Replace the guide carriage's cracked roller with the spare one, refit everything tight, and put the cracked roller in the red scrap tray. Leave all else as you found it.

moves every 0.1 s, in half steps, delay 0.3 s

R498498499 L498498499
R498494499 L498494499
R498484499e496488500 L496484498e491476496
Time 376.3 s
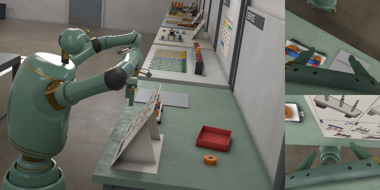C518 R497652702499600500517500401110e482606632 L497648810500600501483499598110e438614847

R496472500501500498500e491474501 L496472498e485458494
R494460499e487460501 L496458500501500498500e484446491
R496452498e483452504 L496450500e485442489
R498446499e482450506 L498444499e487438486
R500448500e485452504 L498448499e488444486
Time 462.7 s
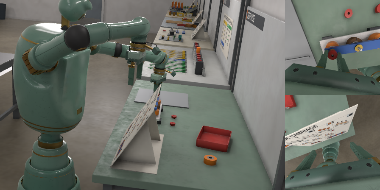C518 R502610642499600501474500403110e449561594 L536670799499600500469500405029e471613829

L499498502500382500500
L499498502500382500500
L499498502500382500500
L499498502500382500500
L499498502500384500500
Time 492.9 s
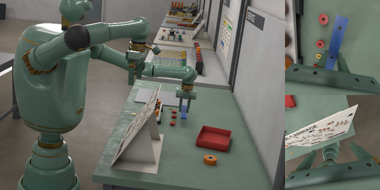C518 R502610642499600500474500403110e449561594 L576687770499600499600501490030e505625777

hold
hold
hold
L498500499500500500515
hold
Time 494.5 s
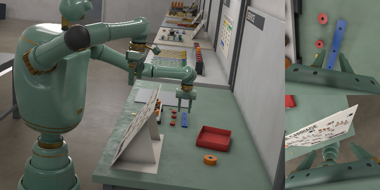C518 R502610642499600501474500403110e449561594 L572678771502600500600498490054e499629789

L393468517
L392482515
L408502511
L431518510
L462532508
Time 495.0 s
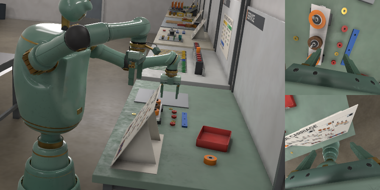C518 R502610642499600501474500403110e449561594 L546664775503600501599497490072e484625815

L485540504e484522502
L496542500
L498542499
L500542500
L500542500
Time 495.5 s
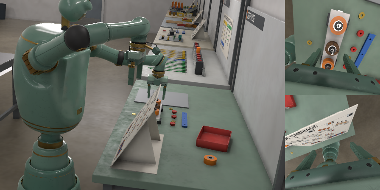C518 R502610642499600501474500403110e449561594 L534671777501600500600499490072e476627820

L500532500
L499522502
L498512499
L498504499
hold
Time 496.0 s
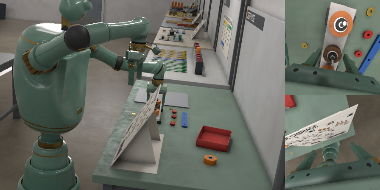C518 R502610642499600501474500403110e449561594 L534682777500600500600500490072e475632818

hold
L500498500500500500470
hold
hold
hold
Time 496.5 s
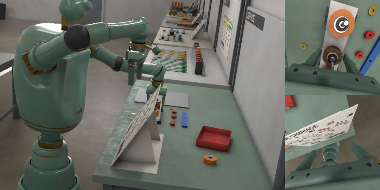C518 R502610642499600500474500403110e449561594 L534683777501600500600499490057e475632818

L498490499
L498474499
L501456498
L502442496
L499434497
L499432497
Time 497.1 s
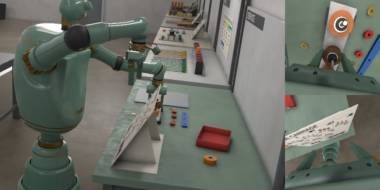C518 R502610642499600500474500403110e449561594 L534679777501600500600499490055e476630819

L485436509
L464444524
L440468540
L421502553
L418534554
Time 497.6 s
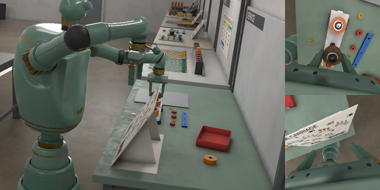C518 R502610642499600501474500403110e449561594 L532663778501600500600499490055e475619824

L428558547
L440576538
L457592530
L471596522
L483588514
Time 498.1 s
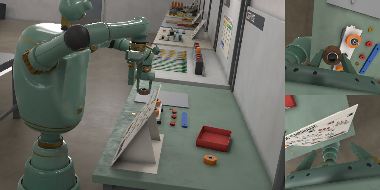C518 R501610642499600501474500403110e449561594 L513670790501600500600499491055e459595836

L492568508
L497542503
L497520501
hold
L500500500
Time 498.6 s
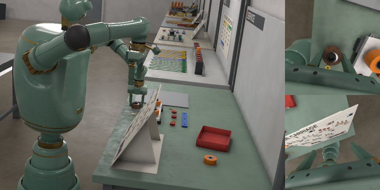C518 R502610642499600500474500403110e449561594 L507692795500600500600500490055e459602836

hold
hold
hold
hold
L500500500
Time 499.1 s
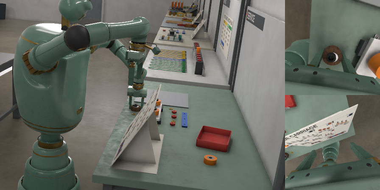C518 R502610642499600500474500403110e449561594 L507694795500600500600500490055e459603836

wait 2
L500502500500500500517
hold
L500500500
hold
L500492500
L498478499
L498464499
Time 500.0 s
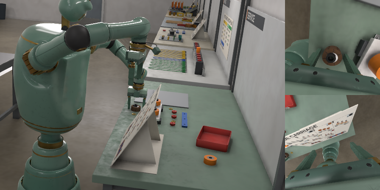C518 R502610642499600500474500403110e449561594 L507694795500600500600500490072e459603836

L500452500
L501438509
L502422527
L501420553
L499434578
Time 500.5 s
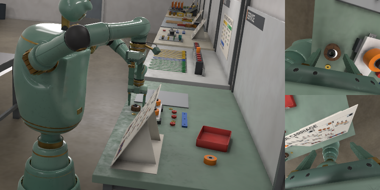C518 R502610642499600500474500403110e449561594 L507685795500600500600500490072e458594836

L499450595
L499460604
L500468607
L501472609
L501474609
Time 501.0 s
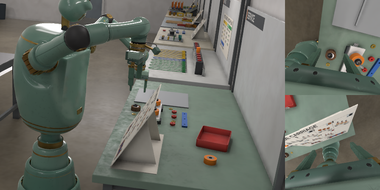C518 R502610642499600501474500403110e449561594 L507668814501600500600499490072e450571834

L501474609
L499474604
L499474593
L499478574
L499484548
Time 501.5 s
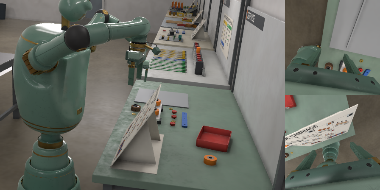C518 R502610642499600501474500403110e449561594 L508660843500600499600500490072e445570835

L500490526
L501496509
hold
hold
B500500498
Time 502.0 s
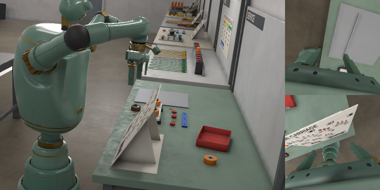C518 R502610642499600501474500403110e449561594 L508656858500600500600500490072e445572835

B501499492
B503498484
B505496475
B506495466
B507494459
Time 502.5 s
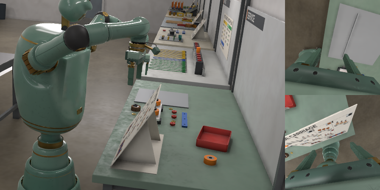C518 R501610640499600500472500404110e447561593 L510656856500600500599500489072e449572834

B508493451
B509491444
B510490437
B511490433
B512489428
